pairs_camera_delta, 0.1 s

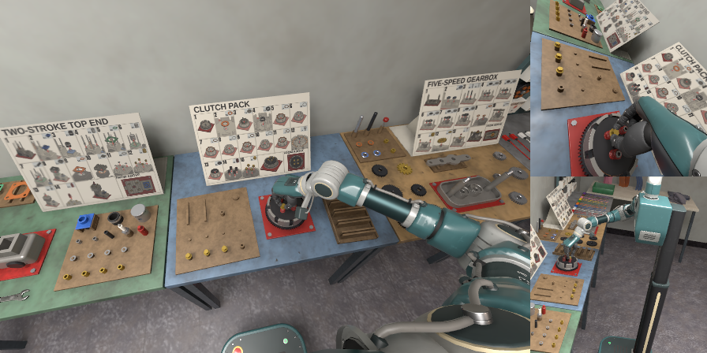R 57 89 714, 1 60 80, -84 -43 33, 0, tips 14 35 124, 17 57 126, 7 44 65, -10 41 58, -21 40 53. Base. Head -11 53. Camera 1526, 0 -60 -80

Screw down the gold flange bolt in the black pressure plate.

position x=+1 y=+0 z=+0 rotation rx=+0.5 ry=+15.0 rz=+20.0 grip=-1 thumb thumb_x=+4 thumb_y=+11 thumb_z=-3 index index_x=+1 index_y=-12 index_z=-5 middle middle_x=+0 middle_y=+1 middle_z=-3 ring ring_x=+0 ring_y=+1 ring_z=-2 little little_x=+0 little_y=+0 little_z=+0 | base forward=+0 left=+0 turn_left=+0.0
